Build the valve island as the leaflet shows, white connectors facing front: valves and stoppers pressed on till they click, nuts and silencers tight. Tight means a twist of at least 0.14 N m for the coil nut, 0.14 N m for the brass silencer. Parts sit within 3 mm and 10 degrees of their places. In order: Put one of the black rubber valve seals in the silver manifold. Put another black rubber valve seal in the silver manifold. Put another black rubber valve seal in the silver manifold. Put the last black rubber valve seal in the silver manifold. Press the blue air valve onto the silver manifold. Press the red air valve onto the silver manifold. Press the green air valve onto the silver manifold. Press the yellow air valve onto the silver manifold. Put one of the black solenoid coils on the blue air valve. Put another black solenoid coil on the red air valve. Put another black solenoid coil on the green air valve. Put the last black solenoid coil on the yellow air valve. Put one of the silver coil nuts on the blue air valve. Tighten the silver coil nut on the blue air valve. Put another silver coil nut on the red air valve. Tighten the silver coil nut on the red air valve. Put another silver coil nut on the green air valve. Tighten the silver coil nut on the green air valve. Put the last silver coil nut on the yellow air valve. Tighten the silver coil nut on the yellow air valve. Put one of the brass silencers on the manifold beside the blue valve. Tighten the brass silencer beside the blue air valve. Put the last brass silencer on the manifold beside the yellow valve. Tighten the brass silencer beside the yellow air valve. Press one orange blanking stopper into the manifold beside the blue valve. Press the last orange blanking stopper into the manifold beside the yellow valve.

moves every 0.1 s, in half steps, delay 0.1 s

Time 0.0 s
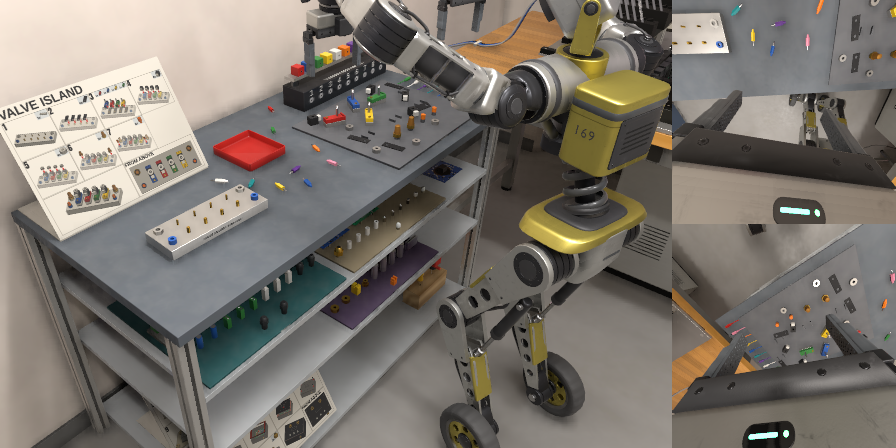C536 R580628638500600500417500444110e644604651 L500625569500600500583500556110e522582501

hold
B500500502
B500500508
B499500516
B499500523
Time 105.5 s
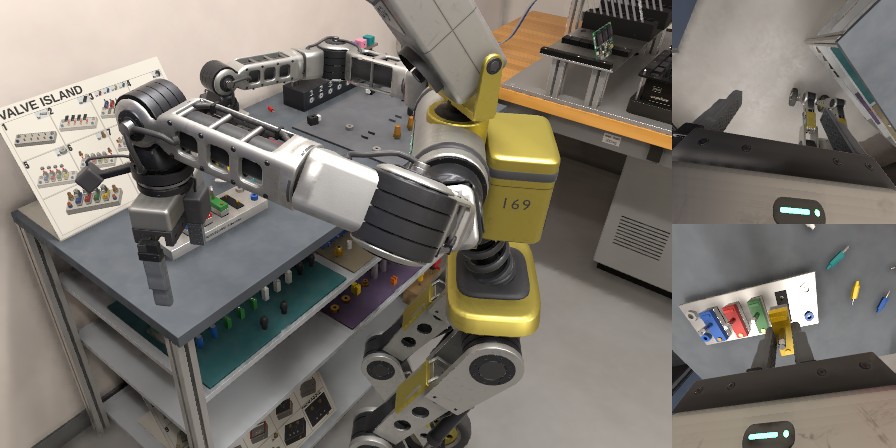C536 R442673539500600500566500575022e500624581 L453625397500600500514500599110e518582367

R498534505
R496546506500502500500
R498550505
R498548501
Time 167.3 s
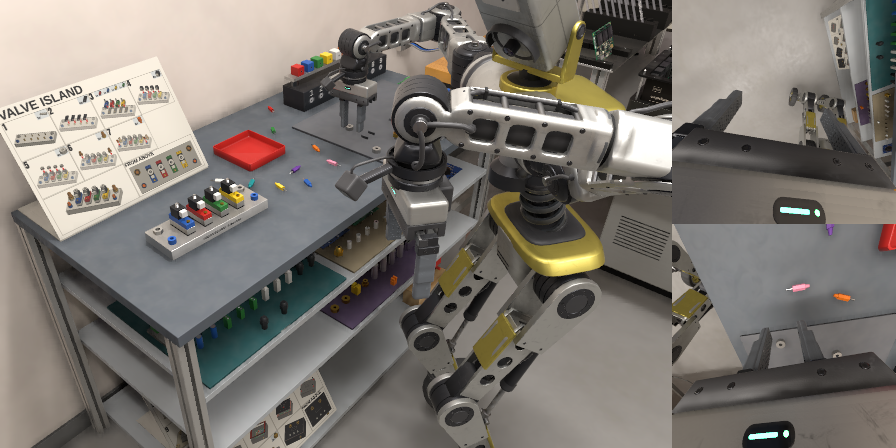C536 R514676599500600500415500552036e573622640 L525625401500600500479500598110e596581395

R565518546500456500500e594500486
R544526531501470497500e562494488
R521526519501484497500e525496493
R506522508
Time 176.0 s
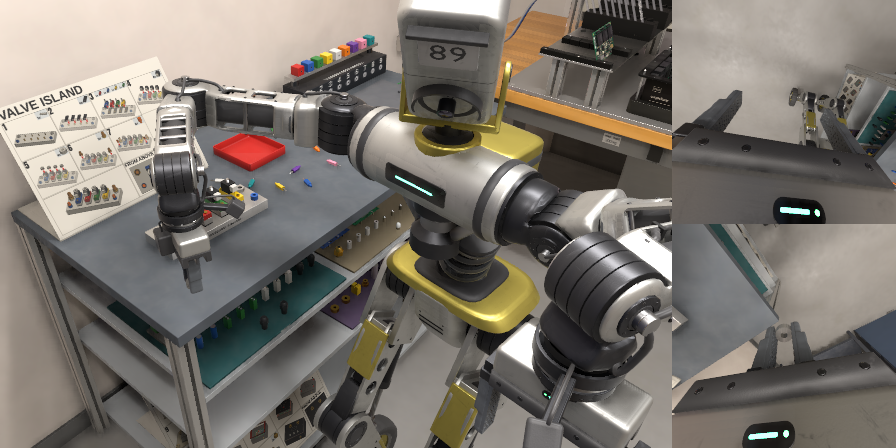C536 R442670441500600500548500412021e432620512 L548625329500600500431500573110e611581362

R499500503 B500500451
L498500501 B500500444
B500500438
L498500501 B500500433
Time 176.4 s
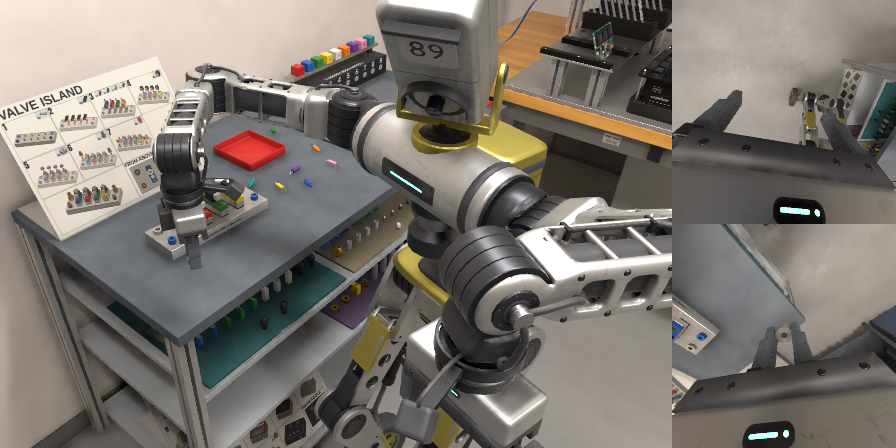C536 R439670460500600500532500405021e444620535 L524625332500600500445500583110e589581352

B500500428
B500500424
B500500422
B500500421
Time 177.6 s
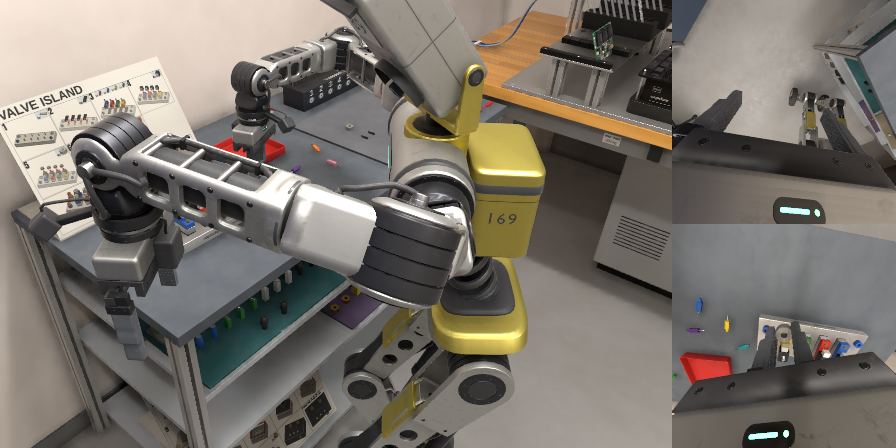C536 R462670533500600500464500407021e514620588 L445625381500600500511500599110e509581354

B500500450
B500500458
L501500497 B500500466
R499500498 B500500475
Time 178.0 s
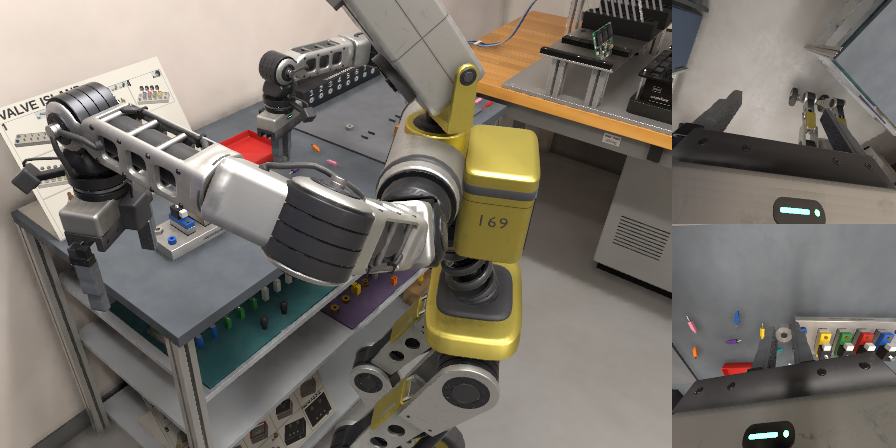C536 R472670545500600500452500412021e527620592 L435625396500600500524500597110e497581360

B500500483
R499500498 L501500497 B500500492
hold
hold
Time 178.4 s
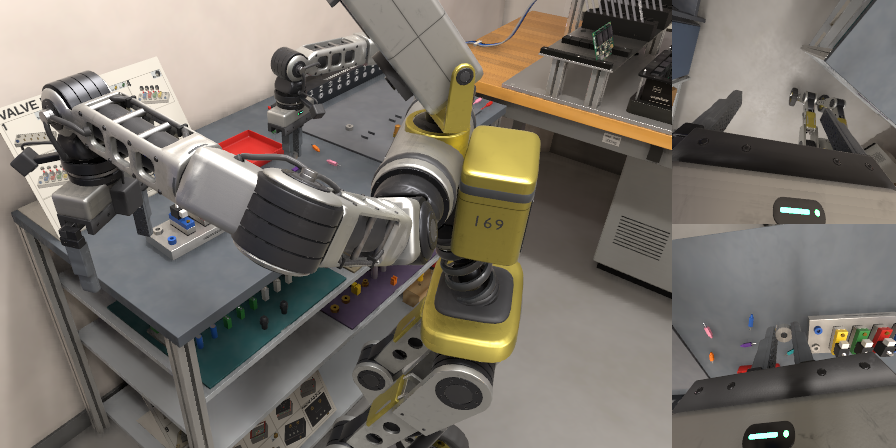C536 R477670549500600500447500415021e534620593 L432625402500600500529500596110e491581363

hold
hold
R483502492500494500500
R463502481500488500500
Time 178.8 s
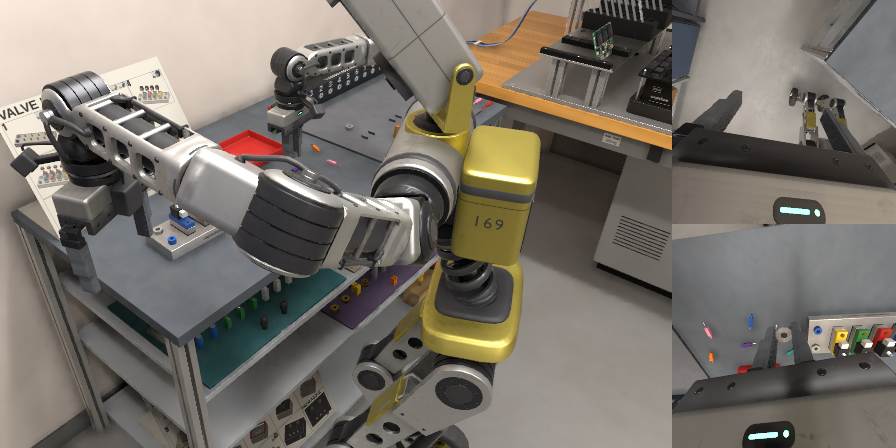C536 R475670548500600500449500414021e532620592 L432625402500600500529500596110e491581362

R438500468500480500500
R421498458500474500500
R412498453500472500500
R407500451501470502500
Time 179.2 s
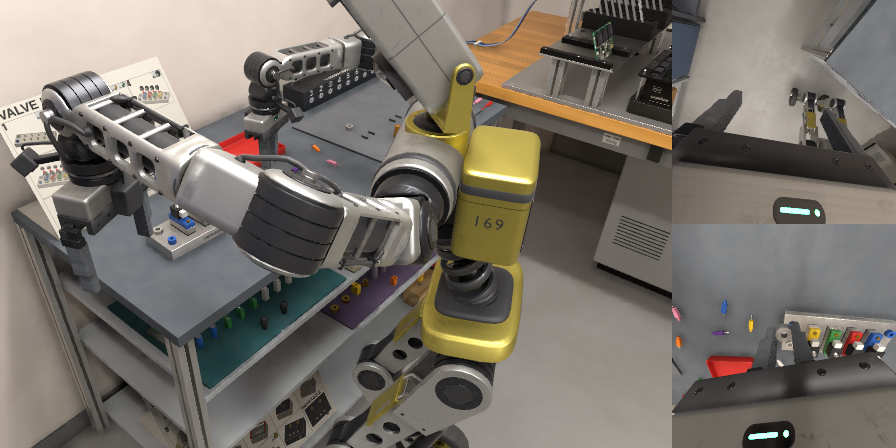C536 R459670539501600500465500406021e516620584 L432625402500600500529500596110e491581362

R404500450501470502500
R405502452501470502500
R405502452499470503500
R405502452499470503500
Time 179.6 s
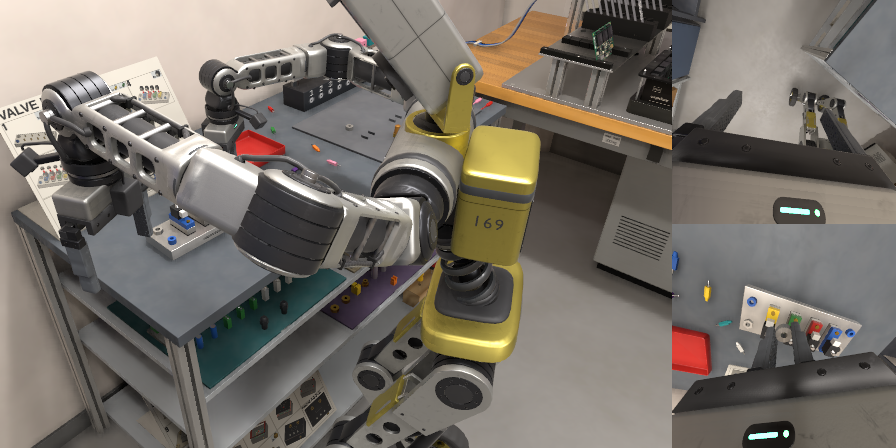C536 R441670529501600500485500401021e502620573 L432625402500600500529500596110e491581362

R405500452501470502500
R408502453501470502500
R427512462501476502500
R450522476501484502500
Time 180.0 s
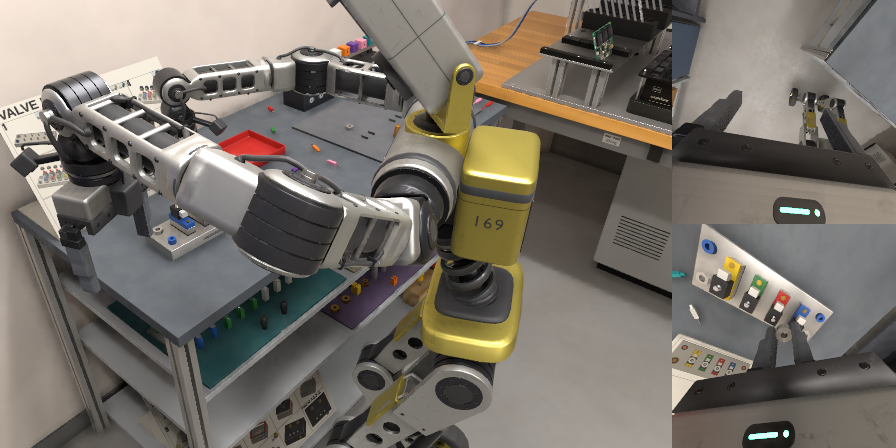C536 R420671517501600500509500400021e486620546 L432625401500600500529500596110e491581362

R474526490501492502500
R490522498
R498512501
R501504502
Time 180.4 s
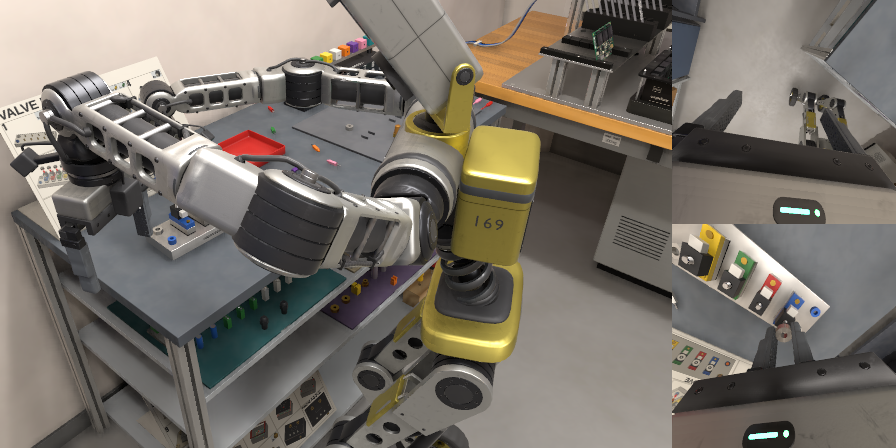C536 R417675516500600500512500401021e484622541 L432625402500600500529500596110e491581362

hold
hold
R501512497
R503524497
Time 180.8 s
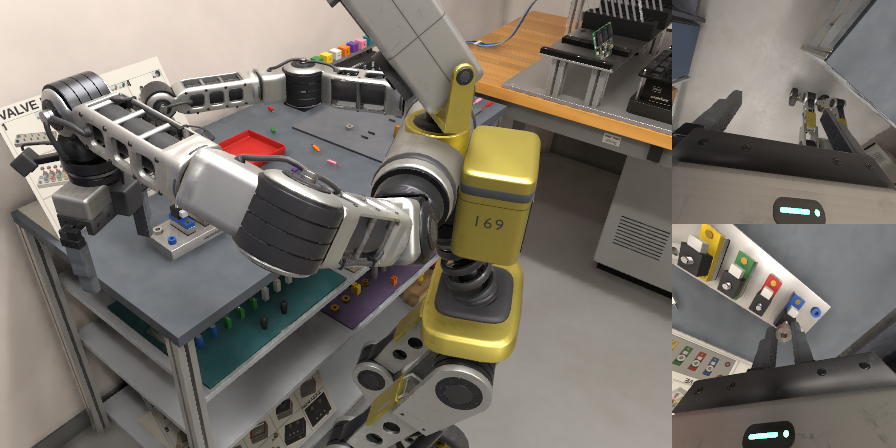C536 R417676516500600500512500401021e484622541 L432625402500600500529500596110e491581362

R503524497
R500516500500506500500
R500510500500548500500
R498510501500594500500
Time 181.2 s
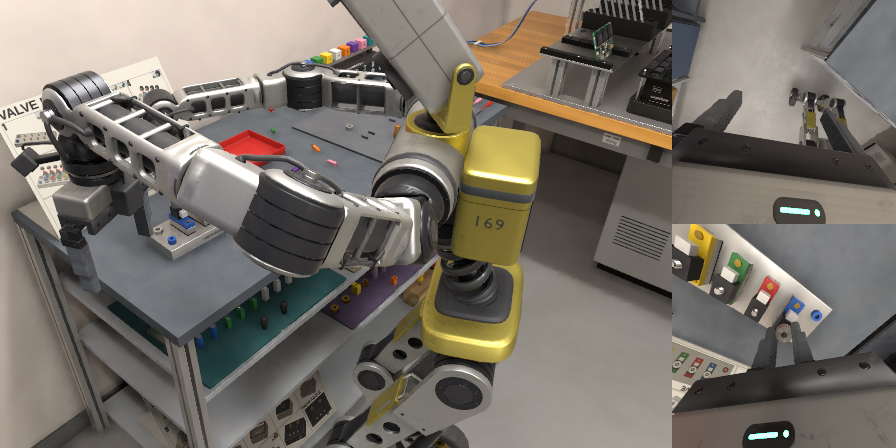C536 R417679515500600500505500400020e484624542 L432625402500600500529500596110e491581362

R500508500500612500500
R502504499500616500500
R502504499498616501500
R502504499497616499500
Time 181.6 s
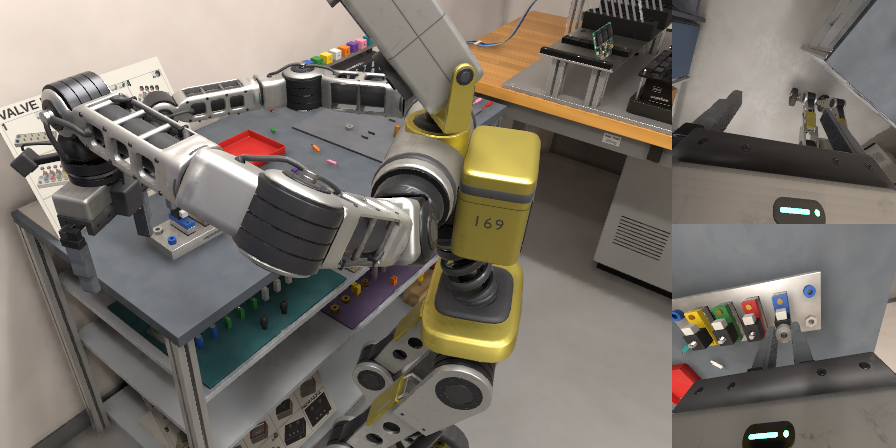C536 R417680515499600500429500429020e484624541 L432625402500600500529500596110e491581362

R501504502499616498500
R501504502499616498500
R501504502500618500500
R501504502502618499500
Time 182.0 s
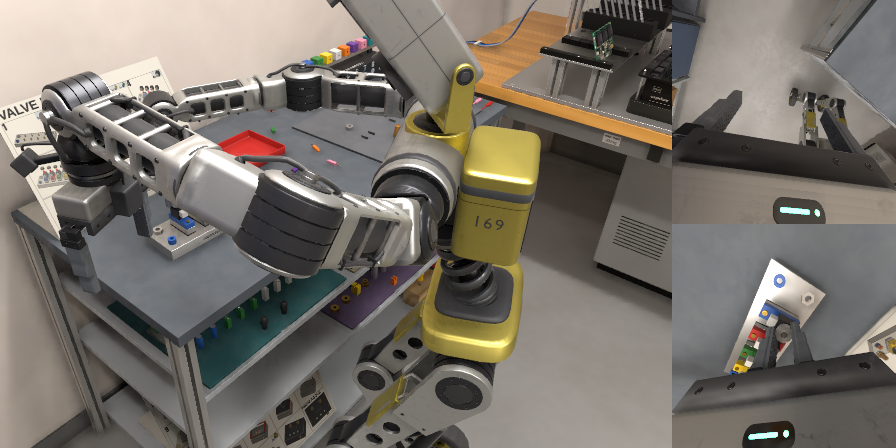C536 R416680515499600499400499510020e484624541 L432625401500600500529500596110e491581362

R501504502501616497500
R501504502499616498500
R502504504500616500500
R503504503500616500500
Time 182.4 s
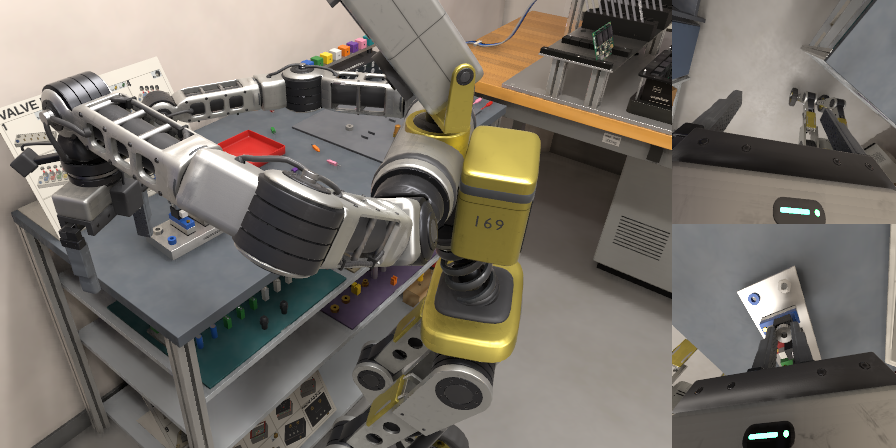C536 R416680516499600500454500589020e484624541 L432625402500600500529500596110e491581362

R503504501499616498500
R503502501499618498500
R503502501499618498500
R503502501499616498500
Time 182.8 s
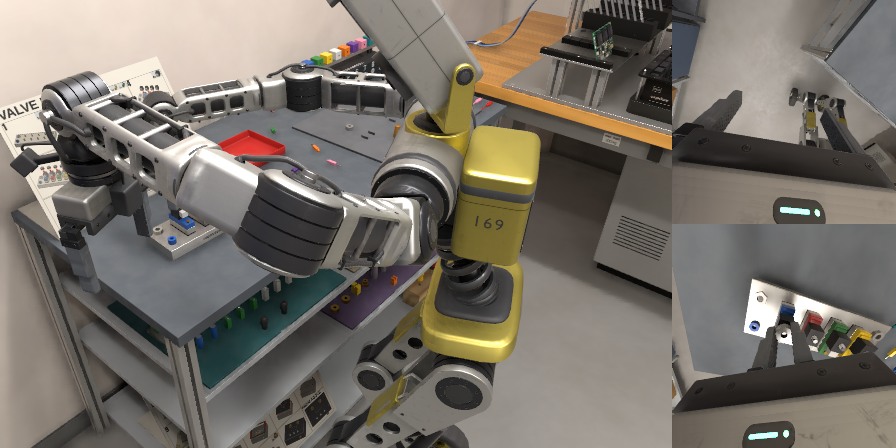C536 R417680516499600500540500592020e484625541 L432625402500600500529500596110e491581362

R503502501499616498500
R503502501499616498500
R503502501500616500500
R503502501498614501500
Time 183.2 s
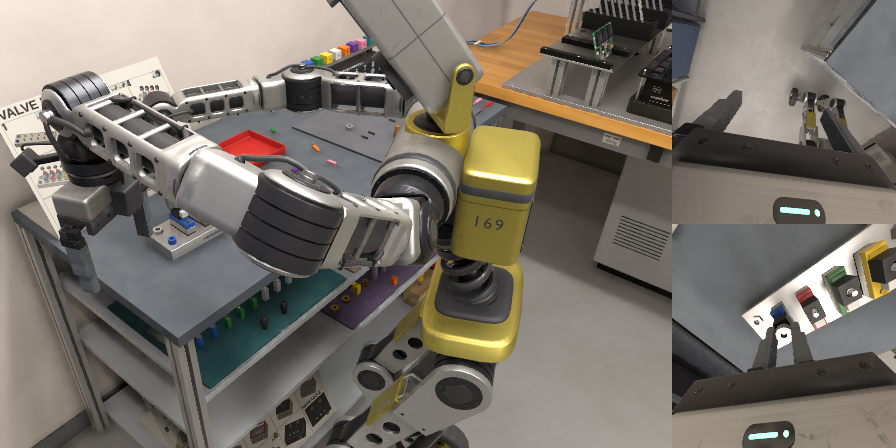C536 R417680516499600501596500527020e484625541 L432625402500600500529500596110e491581362

R503502501498614501500
R503502501499616498500
R504502500499616498500
R504502500500608500500
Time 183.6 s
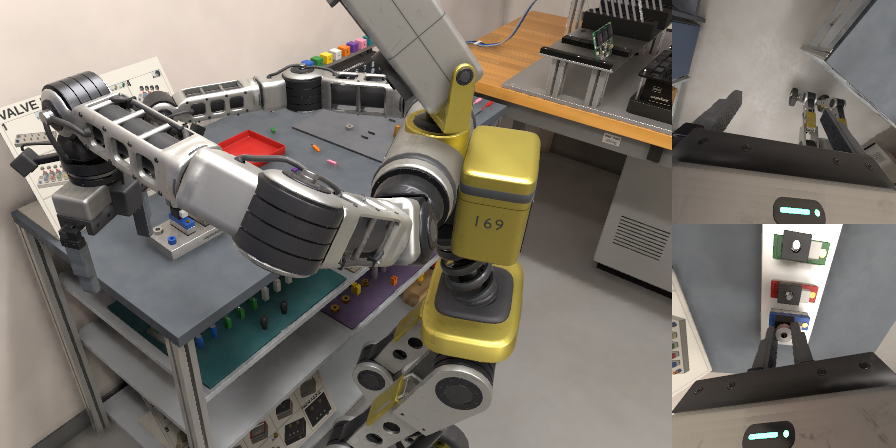C536 R417680516500600500588500453020e484625541 L432625402500600500529500596110e491581362

R504502500500568500500
hold
hold
R503502501499500498500
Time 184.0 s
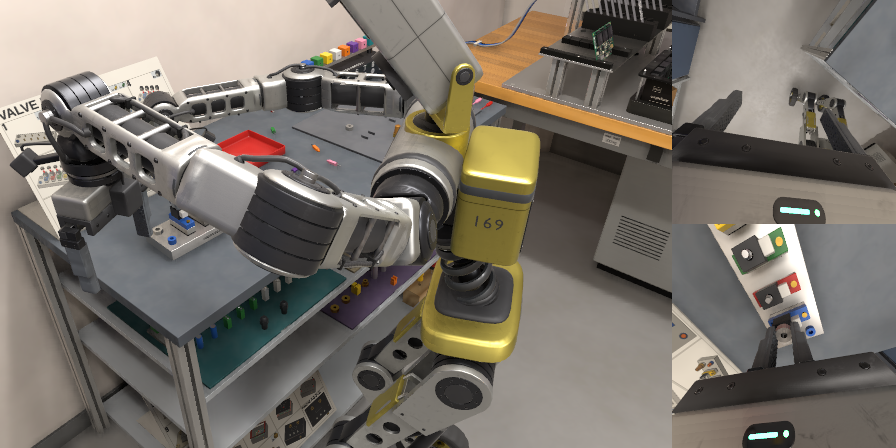C536 R417680515499600500562501421020e485625542 L432625402500600500529500596110e491581362

hold
hold
R503502501499498498515
R503502501499498498509
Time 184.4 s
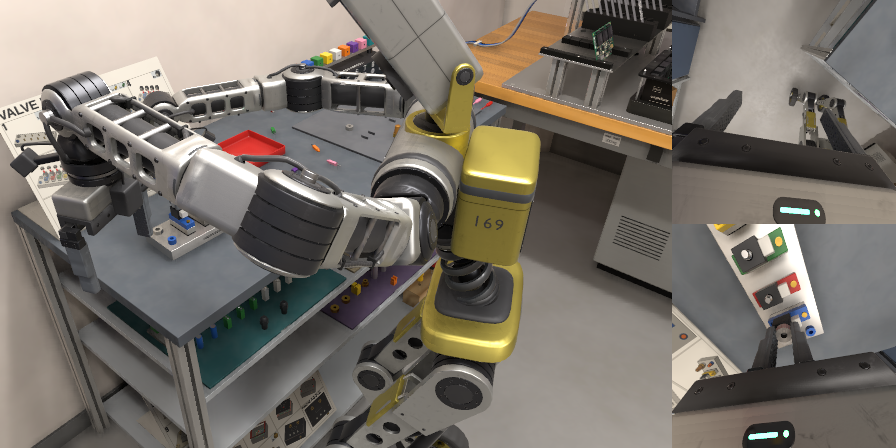C536 R417680516499600500562500421022e485625542 L432625402500600500529500596110e491581362

hold
R500498500
R500498500500492500500
R500498500501454502500
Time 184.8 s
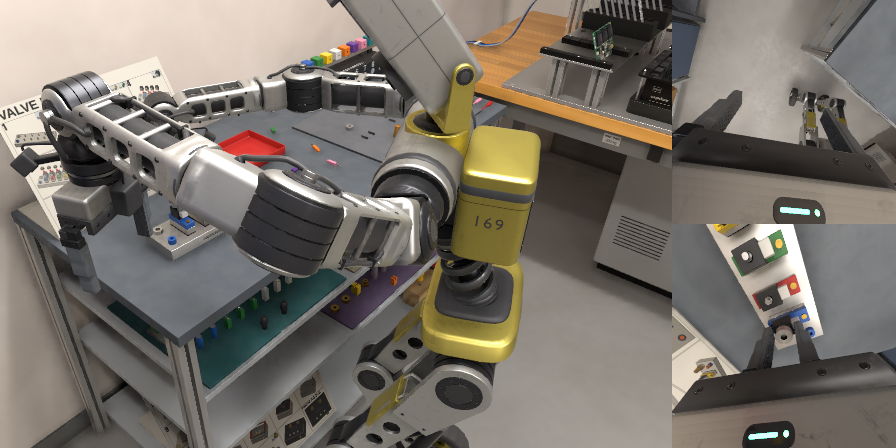C536 R417681516500600500564500423029e485625542 L432625402500600500529500596110e491581362

R500500500500412500500
R498500501500392500500
R497500499500390500500
R500500500500390500500
